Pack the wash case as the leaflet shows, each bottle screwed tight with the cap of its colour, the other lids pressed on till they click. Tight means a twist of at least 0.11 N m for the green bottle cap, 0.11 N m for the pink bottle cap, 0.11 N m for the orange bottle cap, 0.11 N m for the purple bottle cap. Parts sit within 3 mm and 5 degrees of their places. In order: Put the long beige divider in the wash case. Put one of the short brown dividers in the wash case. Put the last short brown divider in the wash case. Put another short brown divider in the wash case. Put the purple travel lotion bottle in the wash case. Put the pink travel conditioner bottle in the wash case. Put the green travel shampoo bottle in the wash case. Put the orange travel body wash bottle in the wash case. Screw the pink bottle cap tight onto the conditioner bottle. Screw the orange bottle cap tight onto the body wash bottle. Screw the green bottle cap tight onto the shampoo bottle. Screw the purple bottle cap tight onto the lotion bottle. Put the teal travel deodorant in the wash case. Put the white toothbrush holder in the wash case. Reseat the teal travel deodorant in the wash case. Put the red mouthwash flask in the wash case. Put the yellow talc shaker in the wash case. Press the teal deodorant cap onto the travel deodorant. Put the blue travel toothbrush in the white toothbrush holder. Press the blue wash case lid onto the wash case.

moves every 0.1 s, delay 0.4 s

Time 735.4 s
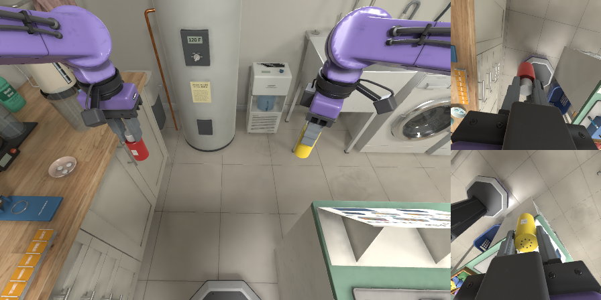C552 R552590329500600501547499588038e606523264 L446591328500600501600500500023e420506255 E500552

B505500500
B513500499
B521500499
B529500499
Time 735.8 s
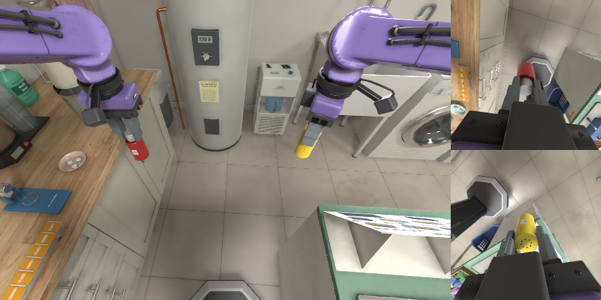C552 R552590329500600501547499588038e606523265 L447590328500600501600500500023e420506254 E500552

R500502504 B537500500
L500501503 B545500500
B551500500
B556500500
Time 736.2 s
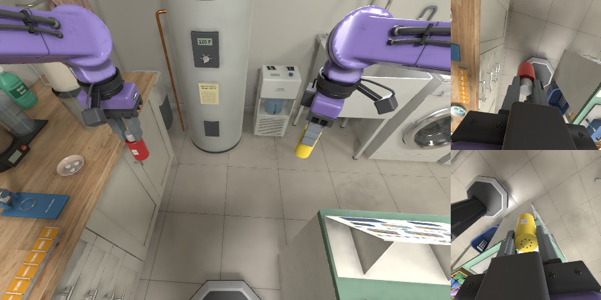C552 R552590329500600501547499588038e606523265 L447590329500600501600500500023e420506253 E500552

B561500500
B566500500
B569500499
B571500499
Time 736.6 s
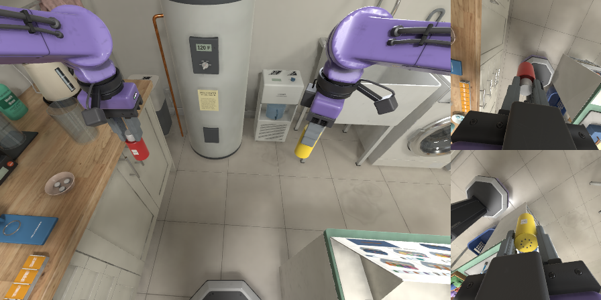C552 R552590329500600501547499588038e606523262 L447590328500600501600500500023e420506251 E500552

B572500500
B573500500
B572500500
B571500500
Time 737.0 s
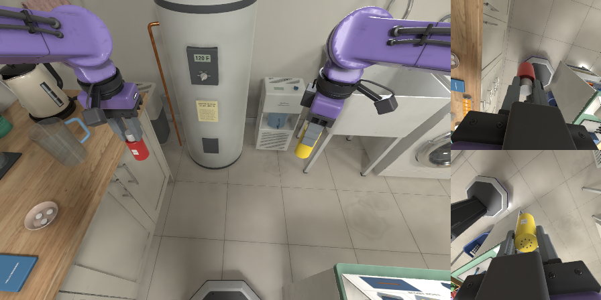C552 R552590329500600501547499588038e606523261 L447590328500600501600500500023e420506250 E500552

B568500500
B564500500
B560500500
B555500500
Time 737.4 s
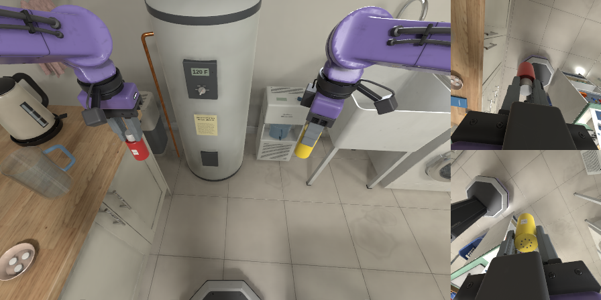C552 R552590328500600501547499588038e606523261 L447591328500600501600500500023e420506250 E500552

B548500500
B541500500
B535500500
B527500500
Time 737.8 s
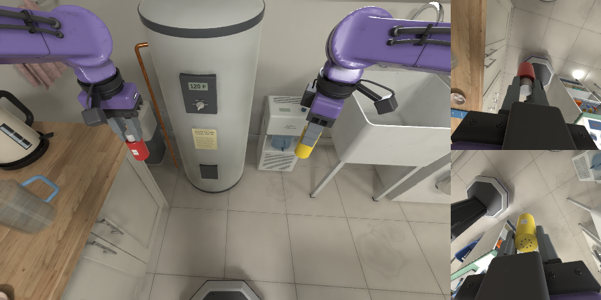C552 R552591328500600500547500588038e606523261 L447591328500600500600500500023e420506250 E500552

B519500500
B510500500
B504500499
B503500495
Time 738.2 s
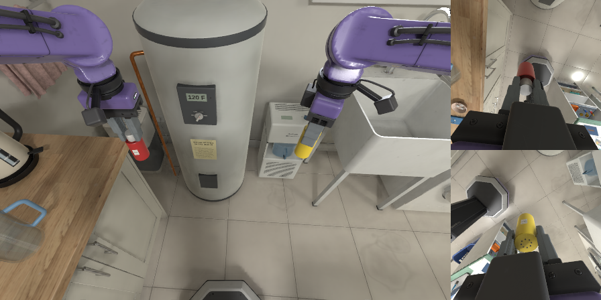C552 R552591328500600500547500588038e606523263 L447591328500600500600500500023e420506252 E500552

B506500488
B509500481
B513500475
B516500469
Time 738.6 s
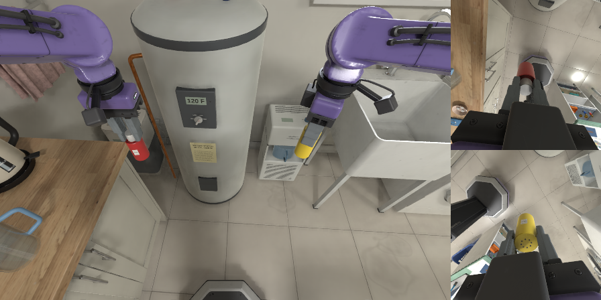C552 R552590328500600500547500588038e606523265 L447591328500600500600500500023e420506253 E500552

R501500501 L501500501 B520499462
B523499456
R502499499 L502499500 B526499451
B528499447
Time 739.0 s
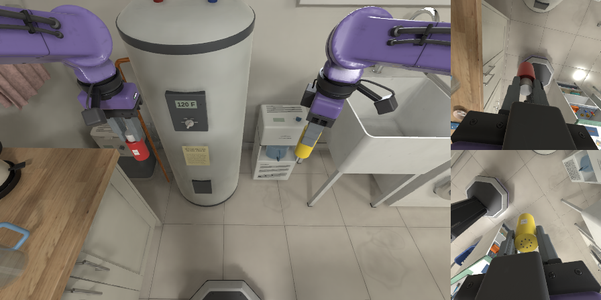C552 R552590329500600501547499588038e605523265 L447590328500600501600500500023e420506252 E500552

B531498441
B533498436
B536498432
B538497429
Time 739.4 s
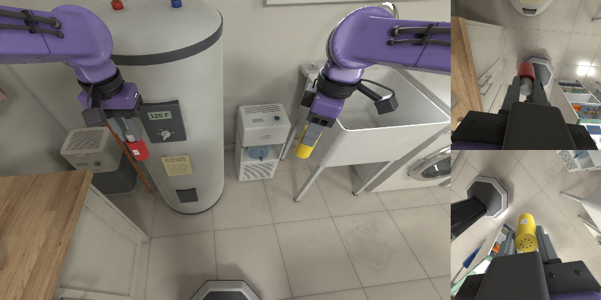C552 R552590329500600501547499588038e605523266 L447590329500600501600500500023e419506251 E500552

R501500499500501500500 B540497424
B541497422
B543497420
R501500500 B544496417
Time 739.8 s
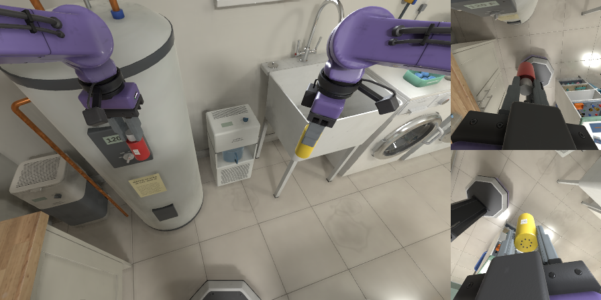C552 R552590328500600501547499588038e605523266 L447590329500600501600500500023e419506250 E500552

B545496415
R502500500 L502500500 B546496415
B546496415
B546496414
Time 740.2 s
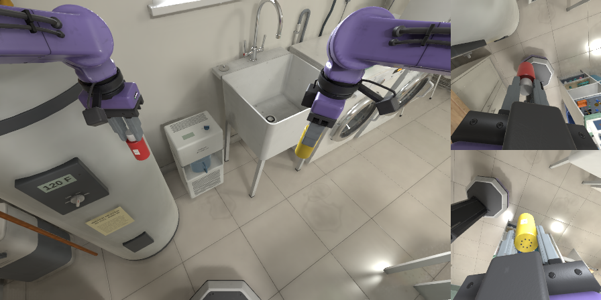C552 R552590328500600501547499588038e605523265 L447590329500600501600500500023e419506249 E500552

L501499499 B546496414
B545496415
B544496416
B544496418
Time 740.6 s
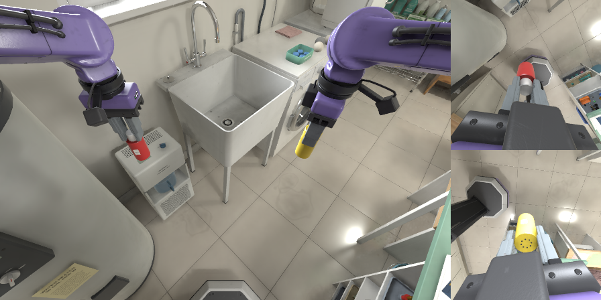C552 R553590328500600501548499588038e605523265 L447591328500600500600500500023e419506249 E500552

B543496421
B541496424
B539496427
B537497431
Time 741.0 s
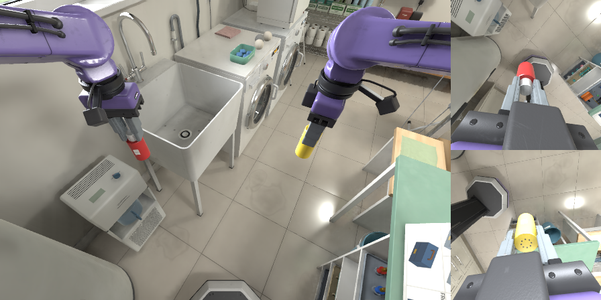C552 R553590328500600501548499588038e605523265 L447591328500600500600500500023e419506249 E500552

B535497436
B533497440
R499499499 B530497444
L500499499 B527498450
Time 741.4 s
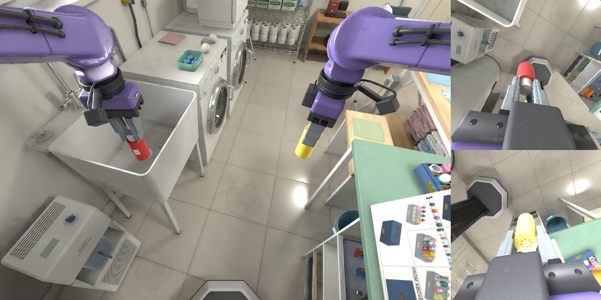C552 R553590328500600500548499588038e605523265 L447591328500600500600500500023e419506250 E500552

B524498457
L499499498 B522498462
B519498467
B515499474
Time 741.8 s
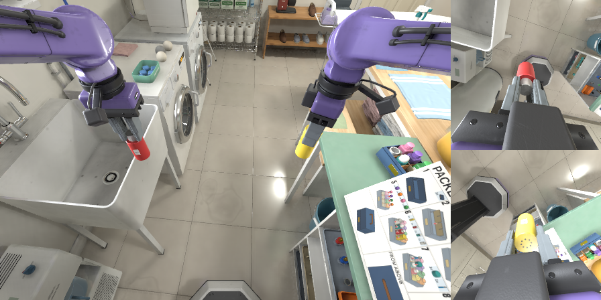C552 R552590328500600500548499588038e605523265 L447591328500600500600500500023e420506251 E500552

B511499480
R499499499500499500500 L499499498 B508499485
R498499499 L498499497 B505499490
B503499495
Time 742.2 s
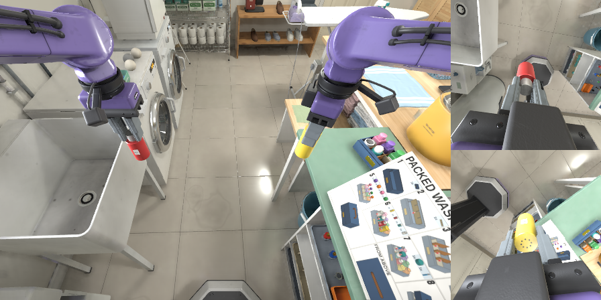C552 R552590328500600501548499588038e605523265 L447591328500600500600500500023e420506252 E500552

B506499497
B515499498
B525499501
B535499507
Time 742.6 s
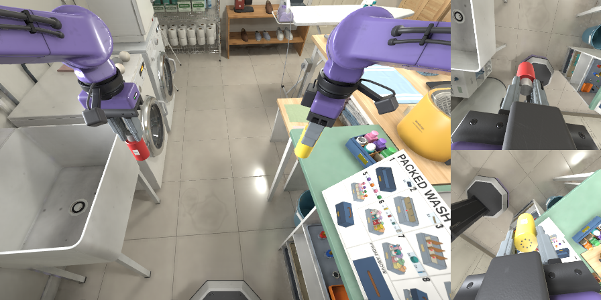C552 R552590328500600500547500588038e606523265 L447591328500600500600500500023e420506254 E500552

B544500510
L499501504499500500500 B552500511
B559501511
B564501511
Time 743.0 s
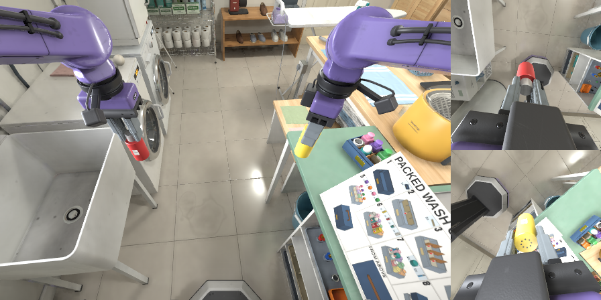C551 R552590329500600501547499588038e606523265 L447590329500600501600500500023e420506254 E500552

L501500501 B567502509
B569502508
B570502506
B569502504
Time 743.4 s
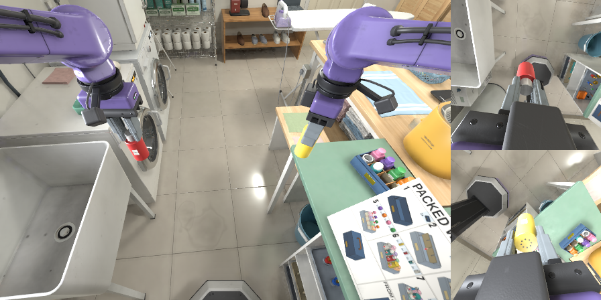C552 R552590329500600501547499588038e606523262 L447590328500600500600500500023e420506251 E500552

B566502503
B562502502
B556502501
B549502499
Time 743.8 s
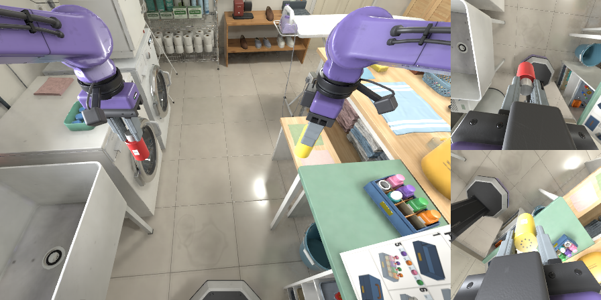C552 R552590329500600500547500588038e606523261 L447591328500600500600500500023e420506250 E500552

B541502498
B532502497
B521501496
B511501496
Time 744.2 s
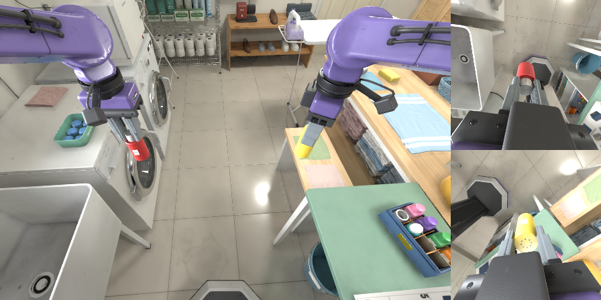C552 R552591328500600500547500588038e606523261 L447591328500600500600500500023e420506251 E500552

hold
hold
hold
hold
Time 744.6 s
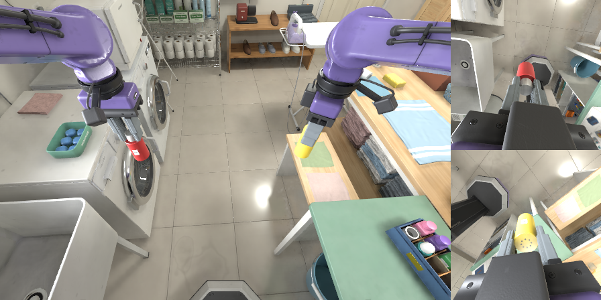C552 R552591328500600500547500588038e606523263 L447591328500600500600500500023e420506252 E500552

hold
hold
hold
hold
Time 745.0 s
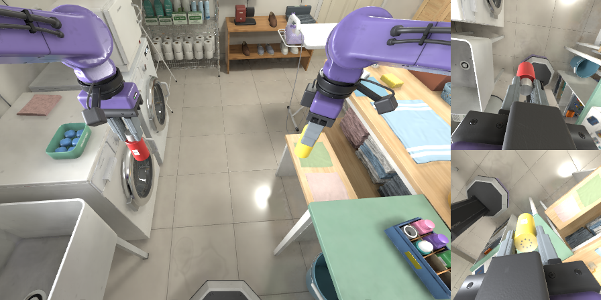C552 R552590329500600501547499588038e606523266 L447590328500600500600500500023e420506255 E500552

B501500500
B510500500
B525500500
B541500497
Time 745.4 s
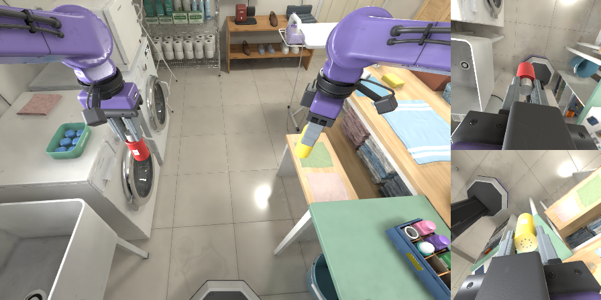C552 R552590329500600500547500588038e606523265 L447591328500600500600500500023e420506254 E500552

B551499494
B555499495
B552499497
B544499499
